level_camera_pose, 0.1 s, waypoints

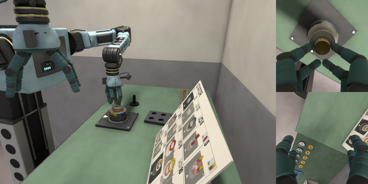R -210 131 384, 0 100 0, 97 0 24, 112, tips 19 -66 131, 19 66 131, -19 66 131, -19 -66 131. L -116 341 787, 0 100 0, 41 0 -91, 33, tips 19 25 130, 19 -25 131, -19 -10 127, -19 8 126. Base. Camera 451, 0 35 94, 100 0 0
R447533346500600500597500524112t500500500i500500500m500500500r500500500 L471585447500600500541500409033t500500500i500500500m500500500r500500500 B500500500

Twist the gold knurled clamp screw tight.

R448533346500600500597500524112 L474585444500600500597500474037t500502501i500497500m500485504r500516504
